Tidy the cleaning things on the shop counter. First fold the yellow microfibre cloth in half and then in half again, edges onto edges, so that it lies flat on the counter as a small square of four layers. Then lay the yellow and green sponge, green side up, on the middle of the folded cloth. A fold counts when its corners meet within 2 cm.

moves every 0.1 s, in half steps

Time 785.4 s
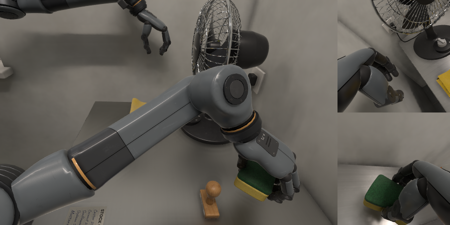C533 R551579315511598517585499447049t517513624i526579625m506579624r485575622e446562283 L491552430500600500400500495030t517476623i526430625m506430624r485430621e379516414

R417486554501492502500e468526490
R411488559501486502500
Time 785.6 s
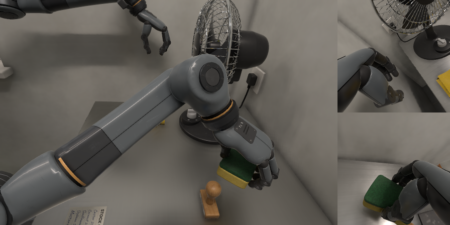C533 R542578321511598518586499449050t517513624i526579625m506579624r485575622e442565282 L491552430500600500400500495030t517476623i526430625m506430624r485430621e379516414

R410492565501482502500
R413494567500482500500
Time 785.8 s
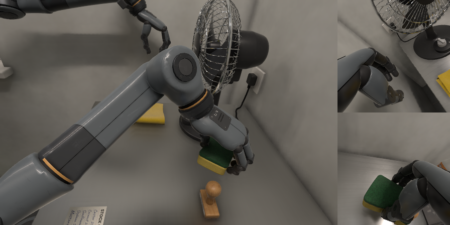C533 R534577326510598519589499453050t517512624i526579625m506579624r485575622e438568281 L491551431500600500400500495030t517476623i526430625m506430624r485430621e379516414

R416496568498482501500
R416498573499482503500e479514504
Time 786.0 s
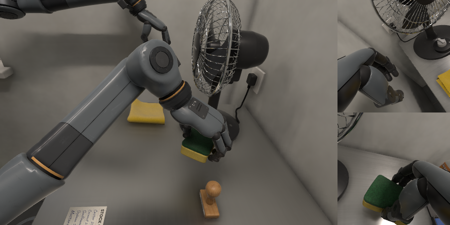C533 R523576335509598519592499461050t517512624i526579625m506579624r485575622e435570282 L491551430500600500400500495030t517476623i526430625m506430624r485430621e379516414

R417498574501482502500
R419496575501480502500
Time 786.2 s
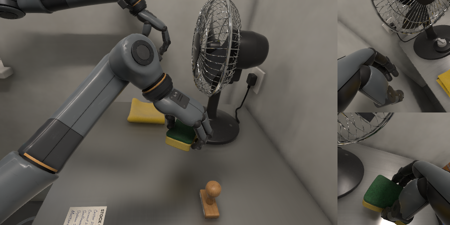C533 R514576343508598519595499467050t517512624i526579625m506579624r485575622e433571282 L491551430500600500400500495030t517476623i526430625m506430624r485430621e379516414

R423498578501480502500
R427498580501482502500
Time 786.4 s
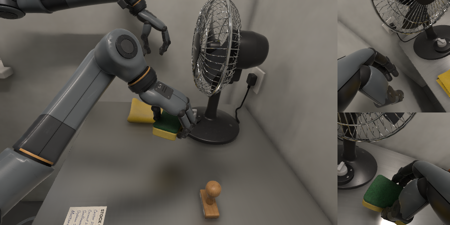C533 R505575352506598520597499475050t517512624i526579625m506579624r485575622e431573285 L491551430500600500400500495030t517476623i526430625m506430624r485430621e379516414

R429500584501482502500e500506531
R432502587500482500500e506504533
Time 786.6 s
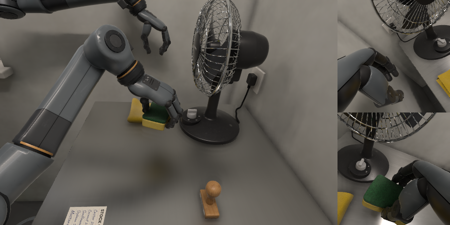C533 R499575359505598520598500479050t517512624i526579625m506579624r485575622e431574288 L491551430500600500400500495030t517476623i526430625m506430624r485430621e379516414

R438504590500482500500e506504542
R446506591501482502500e508502550
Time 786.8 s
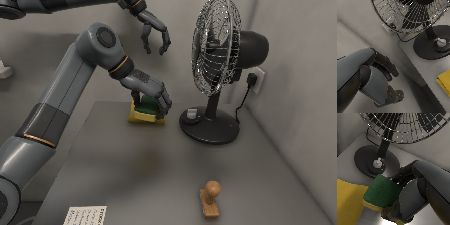C533 R492576368504598520599499486050t517512624i526579625m506579624r485575622e432574292 L491552430500600500400500495030t517476623i526430625m506430624r485430621e379516414

R455508595501482502500e510500554
R467514593501484502500e510496554
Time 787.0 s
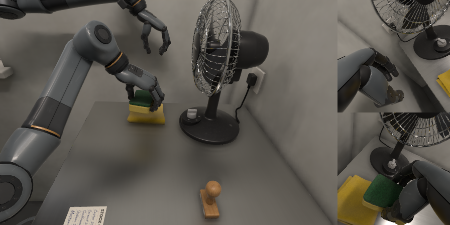C533 R486577379502598520600500493050t517512624i526579625m506579624r485575622e433574298 L491551430500600500400500495030t517476623i526430625m506430624r485430621e379516414

R491522579501486502500
R511532560500490500500
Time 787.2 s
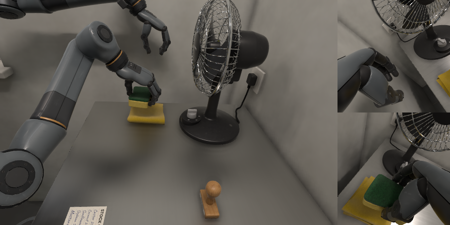C533 R483579391500598520600500500050t517512624i526579625m506579624r485575622e434573304 L491551431500600500400500495030t517476623i526430625m506430624r485430621e379516414

R512542532
R505546509
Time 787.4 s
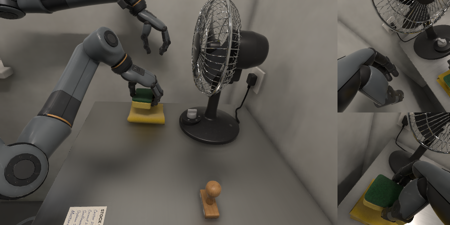C533 R485582395500598520600500502050t517512624i526579625m506579624r485575622e435573306 L491552431500600500400500495030t517476623i526430625m506430624r485430621e379516414

R500540500
R501528497
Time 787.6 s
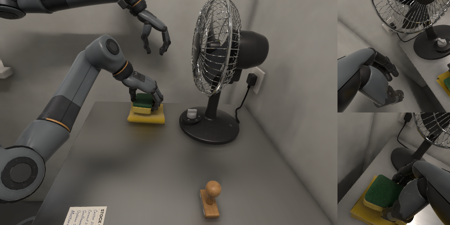C533 R485588395500598520600500502050t517512624i526579625m506579624r485575622e433574305 L491552430500600500400500495030t517476623i526430625m506430624r485430621e379516414

R501516497
hold
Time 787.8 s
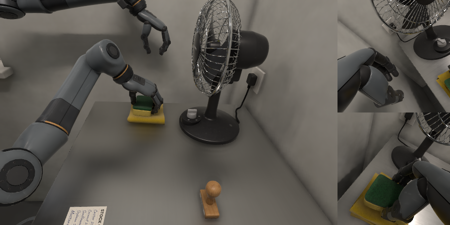C533 R485590395500598520600500502050t517512624i526579625m506579624r485575622e433574304 L491551430500600500400500495030t517476623i526430625m506430624r485430621e379516414

hold
hold
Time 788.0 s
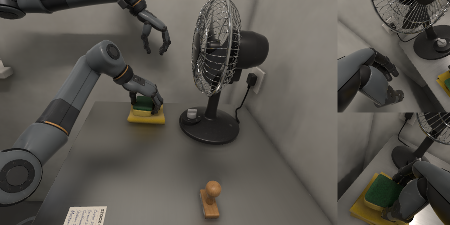C533 R485590395500598520600500502050t517512624i526579625m506579624r485575622e433574304 L491552430500600500400500495030t517476623i526430625m506430624r485430621e379516414

Rt500502500i500500501m500501500r500501500
Rt500493501i501509501m500510501r499511501
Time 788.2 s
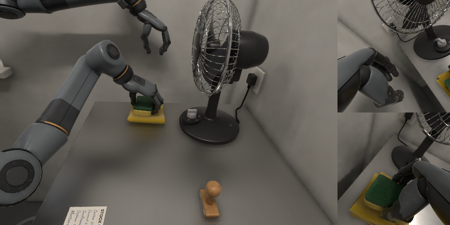C533 R485590395500598520600500502053t517511624i527581626m506581625r485577622e433574304 L491551430500600500400500495030t517476623i526430625m506430624r485430621e379516414

Rt500483500i502518500m500519500r498520500
Rt500483499i502519499m500519500r498521499
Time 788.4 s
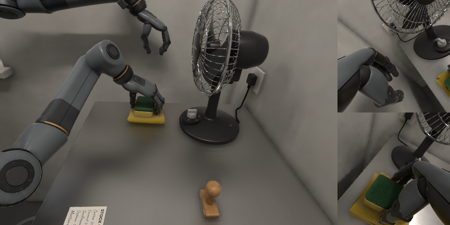C533 R485590395500598520600500502077t517500625i528594626m506594625r484591622e433574304 L491551430500600500400500495030t517476623i526430625m506430624r485430621e379516414

Rt500488498r499516498
Rr499508499
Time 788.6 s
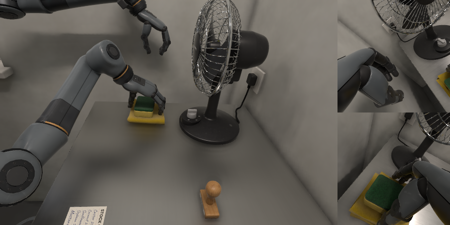C533 R485590395500598520600500502092t517493623i529602625m506601625r483601621e433574304 L491551430500600500400500495030t517476623i526430625m506430624r485430621e379516414

hold
Rt500499500
hold
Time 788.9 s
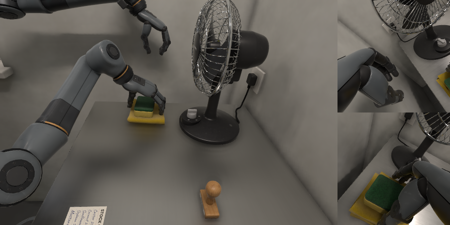C533 R485590395500598520600500502093t517492623i529602625m506601625r482602621e433574304 L491551430500600500400500495030t517476623i526430625m506430624r485430621e379516414

hold
R500482500
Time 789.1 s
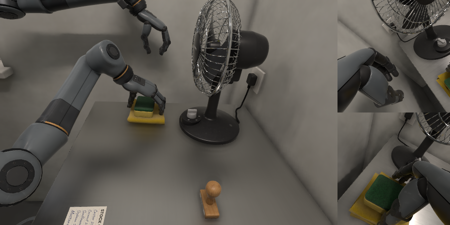C533 R485590395500598520600500502094t517491623i529602625m506601625r482602621e433574304 L491551430500600500400500495030t517476623i526430625m506430624r485430621e379516414

R499452498
R498424492
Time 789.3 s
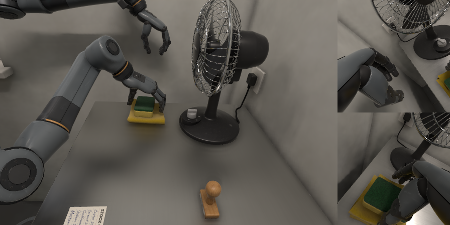C533 R485586395500598520600500502094t517491623i529602625m506601625r482602621e434574305 L491551430500600500400500495030t517476623i526430625m506430624r485430621e379516414

R499410480e524484512
R503412462e524486499
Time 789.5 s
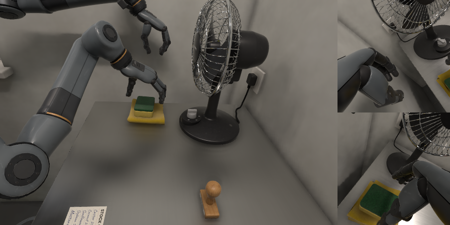C533 R485576393500598521600500502094t517491623i529602625m506601625r482602621e436572306 L491551431500600500400500495030t517476623i526430625m506430624r485430621e379516414

R504424442e517492485
R504442433
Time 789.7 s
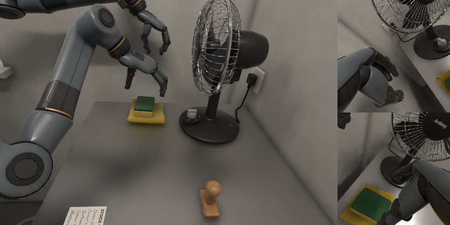C533 R485569389500598521600500502094t517491623i529602625m506601625r482602621e438571305 L491552431500600500400500495030t517476623i526430625m506430624r485430621e379516414

R504464437
R503480458500500500500
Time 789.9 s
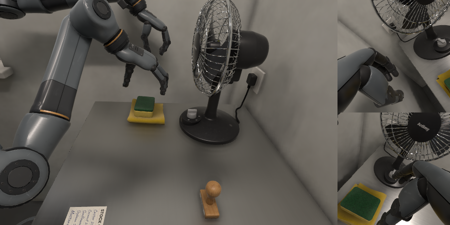C533 R486563381500598521600500502094t517491623i529602625m506601625r482602621e438571302 L491551430500600500400500495030t517476623i526430625m506430624r485430621e379516414

R500492482
hold
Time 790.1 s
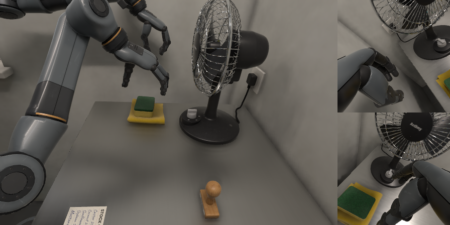C533 R486561377500598521600500502094t517491623i529602625m506601625r482602621e438572300 L491551430500600500400500495030t517476623i526430625m506430624r485430621e379516414

hold
hold
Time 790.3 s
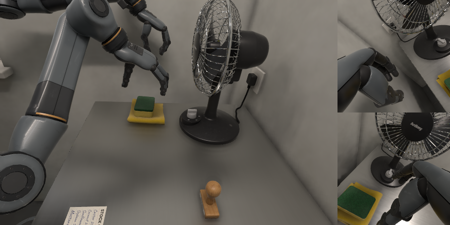C533 R486562378500598521600500502094t517491623i529602625m506601625r482602621e438572300 L491551431500600500400500495030t517476623i526430625m506430624r485430621e379516414

hold
hold
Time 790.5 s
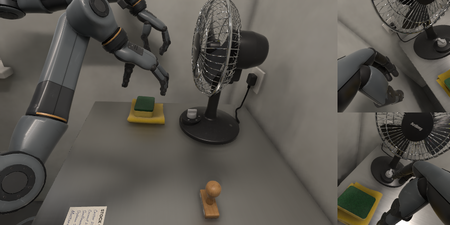C533 R486562377500598521600500502094t517491623i529602625m506601625r482602621e438571300 L491551430500600500400500495030t517476623i526430625m506430624r485430621e379516414

hold
hold
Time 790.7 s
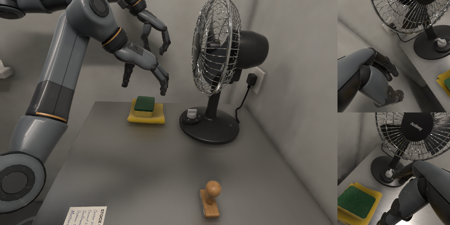C533 R486562377500598521600500502094t517491623i529602625m506601625r482602621e438571300 L491551430500600500400500495030t517476623i526430625m506430624r485430621e379516414

hold
hold
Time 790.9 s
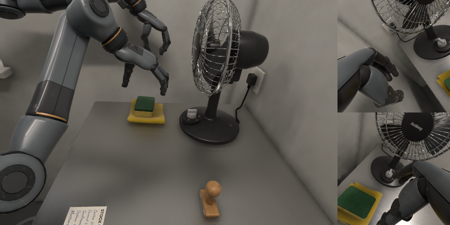C533 R486562378500598521600500502094t517491623i529602625m506601625r482602621e438571300 L491551431500600500400500495030t517476623i526430625m506430624r485430621e379516414

hold
hold
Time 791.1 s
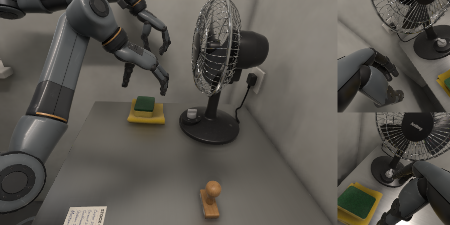C533 R486562378500598521600500502094t517491623i529602625m506601625r482602621e438571300 L491551430500600500400500495030t517476623i526430625m506430624r485430621e379516414

hold
hold
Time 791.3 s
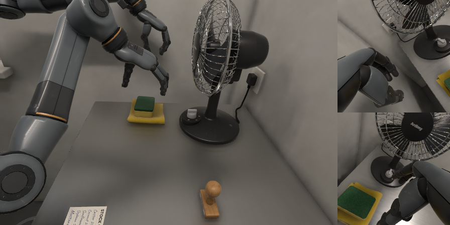C533 R486562378500598521600500502094t517491623i529602625m506601625r482602621e438571300 L491551430500600500400500495030t517476623i526430625m506430624r485430621e379516414

done
